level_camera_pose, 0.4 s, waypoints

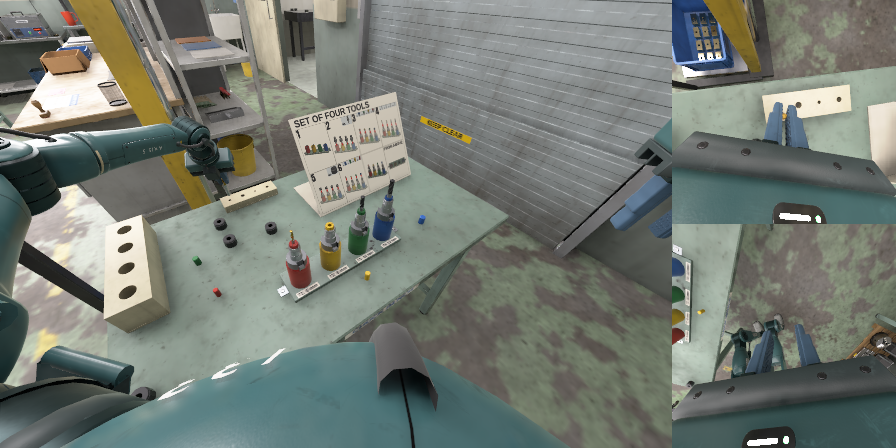R 391 214 209, 0 100 0, 95 -1 -32, 31. L -348 428 604, -11 90 43, 97 0 25, 6. Base. Head 12 46. Camera 1318, 0 72 70, 100 0 0
R598553302500600500595499468031 L413607401489590543597500525006 B500500500 E500500

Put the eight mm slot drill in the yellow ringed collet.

R598554302 L443591380489590543597500525001
